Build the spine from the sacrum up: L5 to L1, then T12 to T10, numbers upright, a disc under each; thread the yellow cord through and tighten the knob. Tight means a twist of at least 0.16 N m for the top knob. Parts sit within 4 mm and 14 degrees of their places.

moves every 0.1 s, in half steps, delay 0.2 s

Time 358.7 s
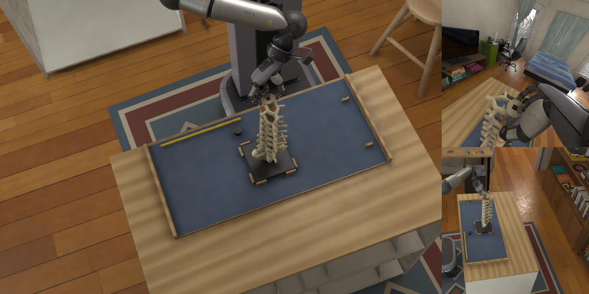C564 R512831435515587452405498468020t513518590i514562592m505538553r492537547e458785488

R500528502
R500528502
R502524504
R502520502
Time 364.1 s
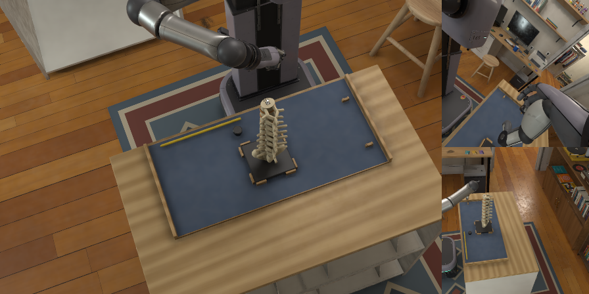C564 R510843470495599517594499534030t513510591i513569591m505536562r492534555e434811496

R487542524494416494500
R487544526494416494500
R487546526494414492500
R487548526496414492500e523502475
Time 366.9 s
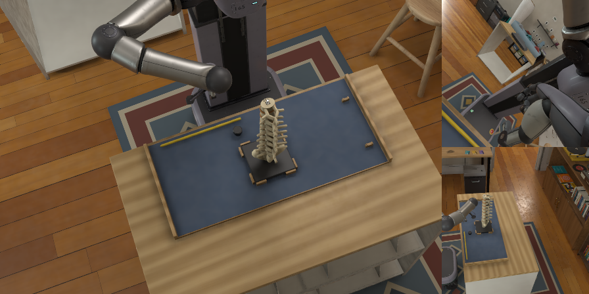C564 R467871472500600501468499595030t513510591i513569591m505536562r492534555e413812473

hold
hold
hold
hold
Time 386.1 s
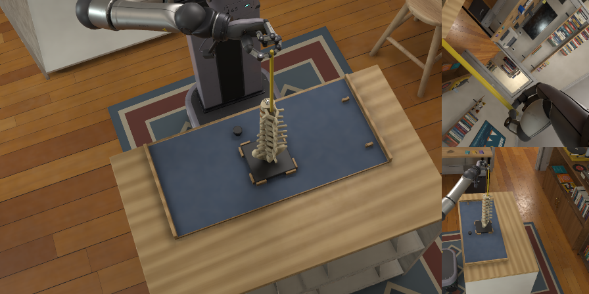C564 R514773429556508418583497556000t514530590i516544591m506538553r491537547e408792482

hold
R502510500
R504522500
R502538498
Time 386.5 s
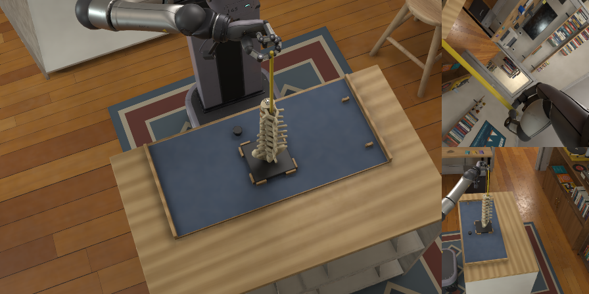C564 R514773429556508418583497556000t514530590i516544591m506538553r491537547e407792482

R502552496
R500572498
R500588500
R500610502
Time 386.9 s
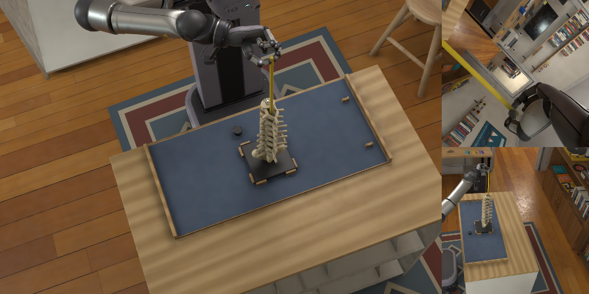C564 R514779429556508418583497556000t514530590i516543591m506538553r491537547e406793481

R500628502502500500500
R500640502
R502646500502500502500
R504646500502500502500
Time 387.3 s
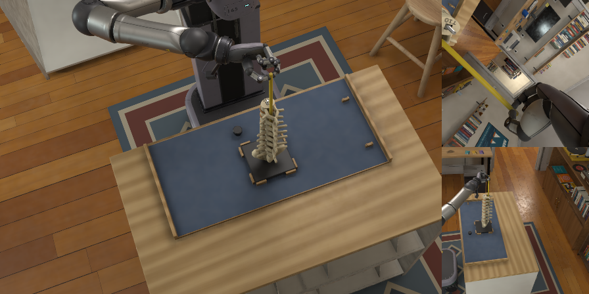C564 R514796429556509417583496556000t514530590i516543591m506538553r491537547e404798481

R506644498
R506624498504500502500
R504602498e511518480
R502574500e508510486
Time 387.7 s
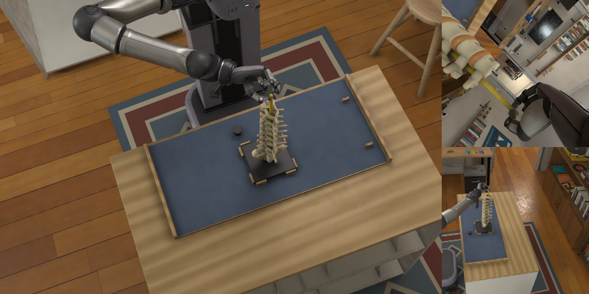C564 R514819428556510418583496556000t514530590i516543591m506538553r491537547e403801480

R502554500
R502536502
R502524502
R502514502
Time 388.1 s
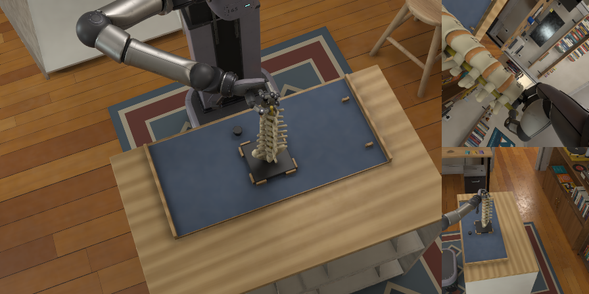C564 R514831428556511418583496556000t514530590i516543591m506538553r491537547e405804477

hold
hold
hold
Rt503515493i504484486
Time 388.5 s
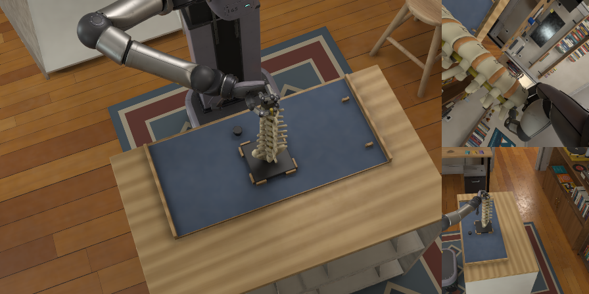C564 R514833428556511418583496556000t514530590i516543591m506538553r491537547e405804476

Rt501505498i501494496
Rt500499500i500501500
Rt500498500i500502500
Rt500497500i500503500
Rt500496500i500504500
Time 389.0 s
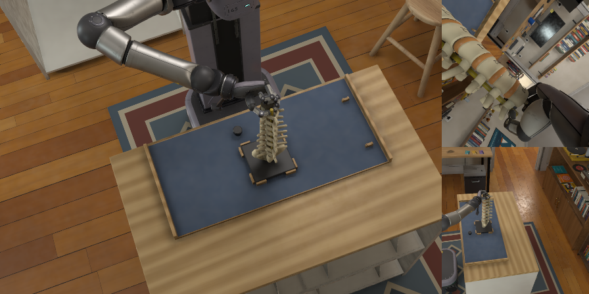C564 R514833428556511418583496556000t514529590i516545592m506538553r491537547e405804476

Rt500492501i499511500m500499504r500499504
Rt500495500i499509500m500500505
Rt500499500m500500505r500499504
Rm500500505r501499504
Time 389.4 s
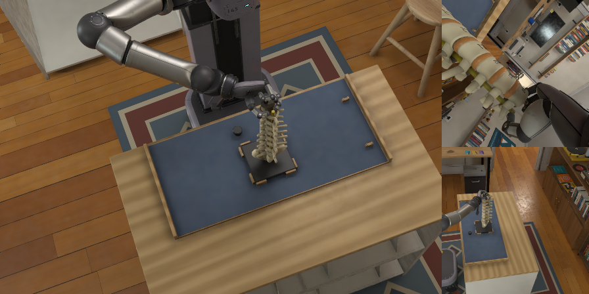C564 R514833428556511418583496556010t514523591i515552592m506537555r491536548e405804476

R500500504m500499504r501499504
R494494510m500499503r500499504
R488482514
R494458498504502502500m500500501
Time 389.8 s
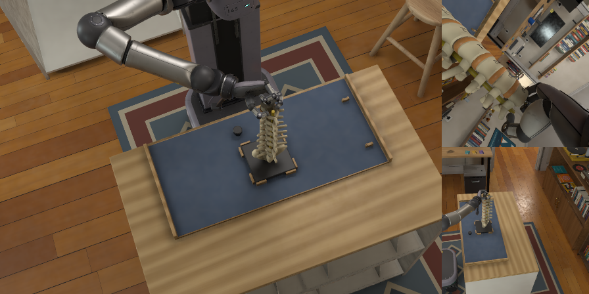C564 R514833428556511418583496556011t514523590i515556592m506537561r492534553e405804476

R505434476510502506500
R521406463524504515500
R529388471535506523500
R518392517545508529500
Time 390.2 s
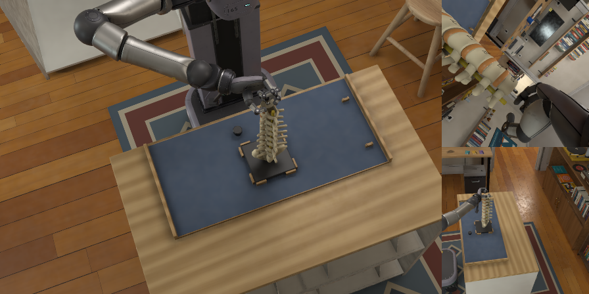C564 R513826427555514418583496555011t514523590i515556592m506536562r491534555e403804478

R502416568551510532500
R481470599557510534500e497442546
R467526605559512536500e489466540
R461578589563512536500
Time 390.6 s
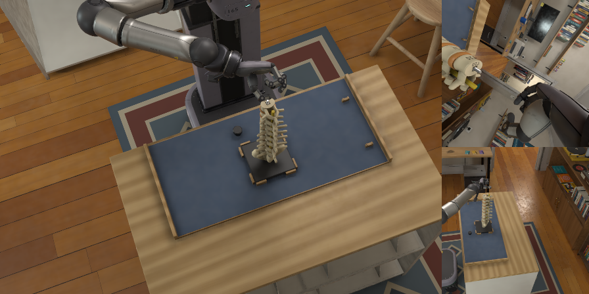C564 R515811429547542423586496551011t514523590i515556592m506536562r491534555e407795479

R460608569563512534500
R462624553565512534500
R465628545565510534500
R467632537565510532500
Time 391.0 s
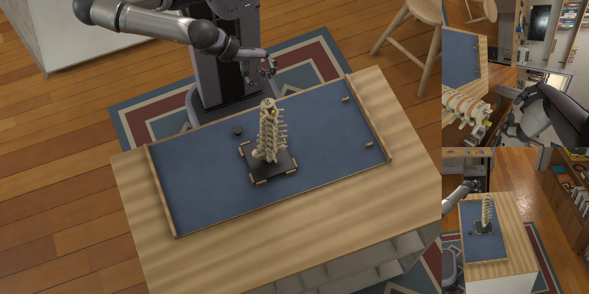C564 R508823444532573440590497544011t514523590i515556592m506536562r491534555e406791484

R467634529563510530500
R465640523561510528500
R463644521557510526500
R463648521551508522500
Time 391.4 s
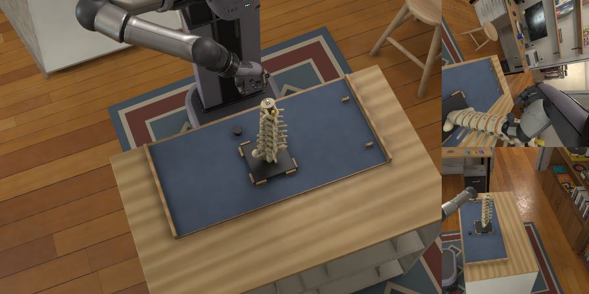C564 R502844450515594468593498538011t514523590i515556592m506536562r491534555e407793481

R465650523543506519500e513546460
R467652527530504513500e507552466
R467650529
R471644527506502502500
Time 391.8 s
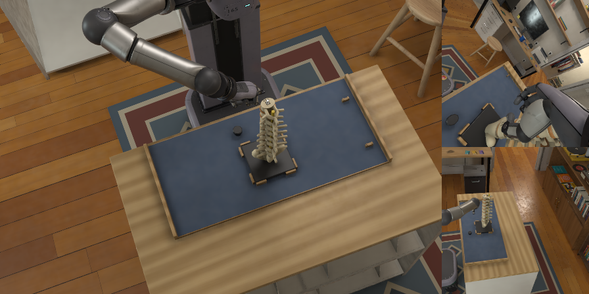C564 R496868454502600495594499533011t514523590i515556592m506536562r491534555e410798474

R473632523
R477614519
R482592513
R488564510
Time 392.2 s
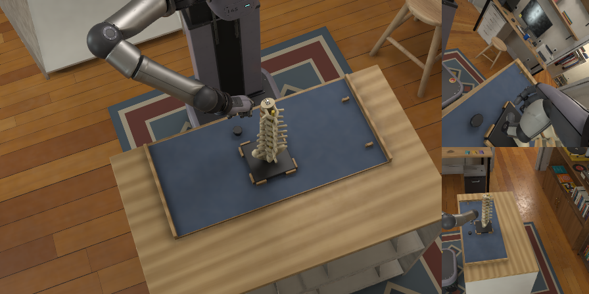C564 R491890458500600500595500532011t514523590i515556592m506536562r491534555e411807470

R494542508
hold
hold
hold
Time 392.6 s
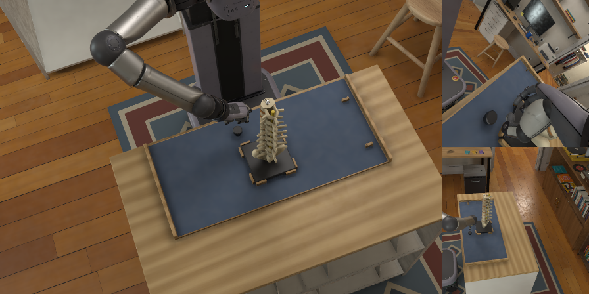C564 R489900459500600500595500532011t514523590i515556592m506536562r491534555e412812468

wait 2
Rt500498504i499503505m499500504
Rt500489511i500514512m499504519
Rt500478514i501526513m499524537
Rt501470509i505527507m499546538
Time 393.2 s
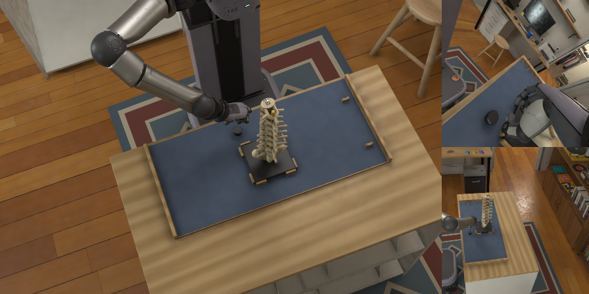C564 R489901460500600500595500532011t514523591i515557593m505536563r491534555e412812467

Rt500477503i505518500m500545524
Rt499488499i504508498m502531506
Rt498495498m501515499
Rt498498499i501503499m501507499
